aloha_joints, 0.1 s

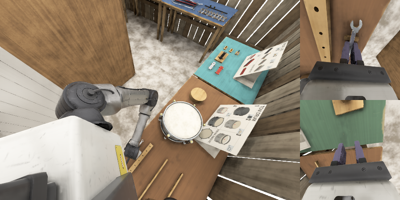R joints 26 1 -147 126 -147 95 -50, -151 -109 133, -28 -24 -93, -45 89 -9, 27. L joints 43 18 -134 118 -157 77 -21, 74 90 40, -5 4 -100, -50 87 5, 9. Torso joints 759. Base. Head 70 64. Camera 181 58 867, 15 41 -90, 94 -35 0
[0.748, 0.317, -2.338, 2.063, -2.735, 1.336, -0.370, 0.09, 0.452, 0.019, -2.562, 2.205, -2.561, 1.656, -0.880, 0.29, 0.759, 0.000, 0.000, 0.000, 1.215, 1.120]

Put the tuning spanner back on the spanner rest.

[0.731, 0.320, -2.334, 2.024, -2.747, 1.309, -0.388, 0.00, 0.452, 0.019, -2.563, 2.204, -2.561, 1.655, -0.880, 0.29, 0.760, 0.000, 0.000, 0.000, 1.214, 1.120]
